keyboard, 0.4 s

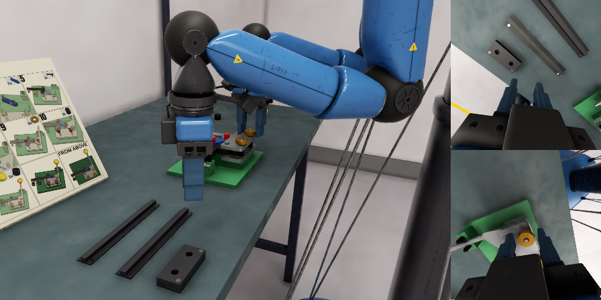R 74 289 869, 1 100 0, 84 -1 -55, 42. L -45 264 499, -1 100 0, -17 0 99, 32. Base. Camera 379, 1 37 93, 100 -3 0

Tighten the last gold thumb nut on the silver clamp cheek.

R> q26
